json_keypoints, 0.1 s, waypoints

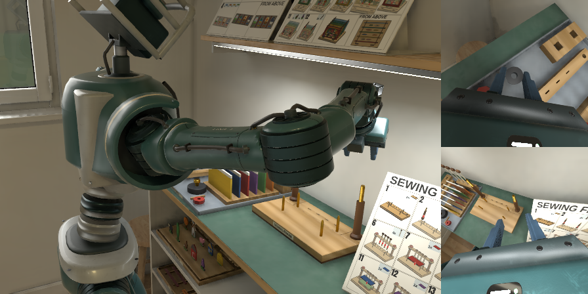R 520 -236 326, 54 46 -71, 65 -76 1, 47. L 383 580 52, 44 47 -76, 73 -69 -1, 35. Base. Camera -128 -950 615, 37 88 -30, 92 -38 2
{"right": {"points": [455.6, -291.4, 411.2, 498.1, -211.1, 326.0, 541.9, -261.6, 326.4]}, "left": {"points": [330.4, 523.3, 143.8, 403.1, 561.0, 51.9, 363.2, 598.7, 52.2]}, "base": [0.0, 0.0, 0.000]}

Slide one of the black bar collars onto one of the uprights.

{"right": {"points": [455.0, -291.4, 411.0, 498.0, -211.3, 325.8, 541.5, -262.1, 326.3]}, "left": {"points": [337.1, 508.7, 164.3, 396.3, 558.2, 71.9, 381.8, 572.0, 72.1]}, "base": [0.0, 0.1, 0.000]}
